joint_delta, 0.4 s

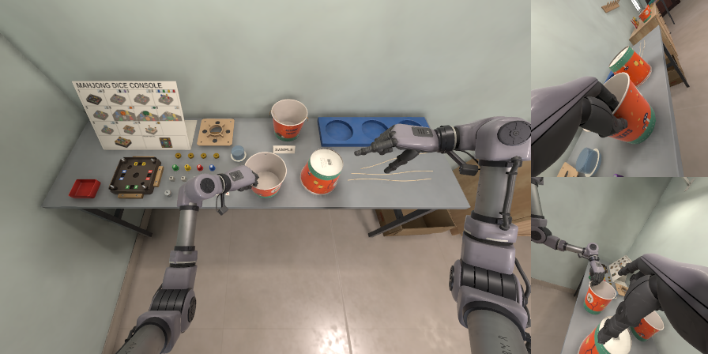R joints 35 40 92 105 -96 -43, 524 -298 1132, -1 49 -87, 27 84 46, 72, tips 15 -12 123, 26 105 125, 5 44 75, -11 40 66, -27 38 60. L joints 16 1 84 -135 69 113, 550 55 911, 24 -18 -95, -46 84 -27, 0, tips 15 -40 124, 21 -55 126, 5 -54 124, -11 -51 122, -30 -55 109. Torso joints 502. Base. Head 0 62. Camera 224 0 1596, 47 0 -88, 0 -100 0

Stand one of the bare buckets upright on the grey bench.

R500500500500500500501t500500500i500500500m500500500r500500501l500499500 L500500499500499499505t500504500i501495500m500496500r499495500l499496500 B500500500
